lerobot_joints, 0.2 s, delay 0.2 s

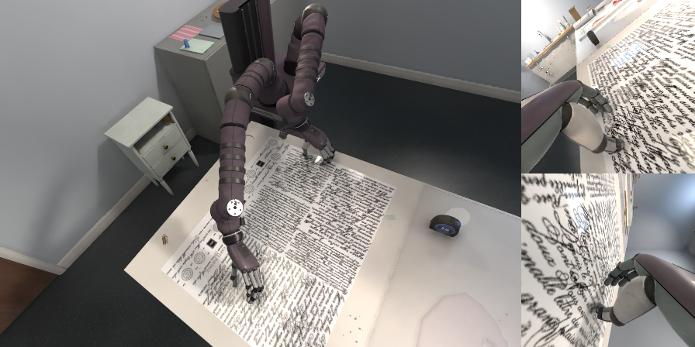R joints 64 46 1 48 46 21 -123, 423 -954 913, 5 -71 -70, 100 2 6, 44, tips 15 28 140, 20 83 142, 4 92 141, -12 99 136, -28 101 121. L joints -60 70 7 62 121 -60 -87, 405 -401 916, 1 -4 -100, -100 -2 -1, 57, tips 15 -14 143, 20 -81 141, 4 -91 140, -12 -97 136, -28 -99 121. Torso joints 530. Camera 664 -994 1754, -40 42 -81, 83 54 -13
{"right_j1.pos": 64.2, "right_j2.pos": 45.7, "right_j3.pos": 1.4, "right_j4.pos": 48.4, "right_j5.pos": 46.2, "right_j6.pos": 20.5, "right_j7.pos": -122.7, "right_grip.pos": 39, "right_thumb_x.pos": 15.1, "right_thumb_y.pos": 28.0, "right_thumb_z.pos": 140.3, "right_index_x.pos": 19.6, "right_index_y.pos": 82.8, "right_index_z.pos": 141.7, "right_middle_x.pos": 4.1, "right_middle_y.pos": 92.1, "right_middle_z.pos": 140.5, "right_ring_x.pos": -12.3, "right_ring_y.pos": 98.7, "right_ring_z.pos": 135.8, "right_little_x.pos": -27.8, "right_little_y.pos": 100.8, "right_little_z.pos": 120.6, "left_j1.pos": -59.5, "left_j2.pos": 70.5, "left_j3.pos": 6.9, "left_j4.pos": 62.1, "left_j5.pos": 121.4, "left_j6.pos": -59.9, "left_j7.pos": -86.6, "left_grip.pos": 50, "left_thumb_x.pos": 15.2, "left_thumb_y.pos": -13.7, "left_thumb_z.pos": 143.3, "left_index_x.pos": 20.2, "left_index_y.pos": -80.8, "left_index_z.pos": 141.1, "left_middle_x.pos": 4.2, "left_middle_y.pos": -91.1, "left_middle_z.pos": 139.9, "left_ring_x.pos": -12.4, "left_ring_y.pos": -97.2, "left_ring_z.pos": 135.9, "left_little_x.pos": -27.6, "left_little_y.pos": -99.3, "left_little_z.pos": 120.9, "t1.pos": 530.4}

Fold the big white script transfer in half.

{"right_j1.pos": 64.3, "right_j2.pos": 45.9, "right_j3.pos": 1.4, "right_j4.pos": 48.4, "right_j5.pos": 46.1, "right_j6.pos": 20.6, "right_j7.pos": -122.6, "right_grip.pos": 62, "right_thumb_x.pos": 15.3, "right_thumb_y.pos": -5.6, "right_thumb_z.pos": 139.5, "right_index_x.pos": 21.0, "right_index_y.pos": 91.0, "right_index_z.pos": 140.3, "right_middle_x.pos": 4.1, "right_middle_y.pos": 90.2, "right_middle_z.pos": 140.1, "right_ring_x.pos": -12.4, "right_ring_y.pos": 90.4, "right_ring_z.pos": 136.9, "right_little_x.pos": -27.8, "right_little_y.pos": 92.8, "right_little_z.pos": 121.0, "left_j1.pos": -59.6, "left_j2.pos": 70.7, "left_j3.pos": 6.6, "left_j4.pos": 62.2, "left_j5.pos": 120.9, "left_j6.pos": -59.7, "left_j7.pos": -86.2, "left_grip.pos": 96, "left_thumb_x.pos": 15.5, "left_thumb_y.pos": 28.3, "left_thumb_z.pos": 134.5, "left_index_x.pos": 20.7, "left_index_y.pos": -97.5, "left_index_z.pos": 140.8, "left_middle_x.pos": 4.2, "left_middle_y.pos": -97.3, "left_middle_z.pos": 140.4, "left_ring_x.pos": -12.4, "left_ring_y.pos": -98.6, "left_ring_z.pos": 135.9, "left_little_x.pos": -27.7, "left_little_y.pos": -100.5, "left_little_z.pos": 120.9, "t1.pos": 529.9}
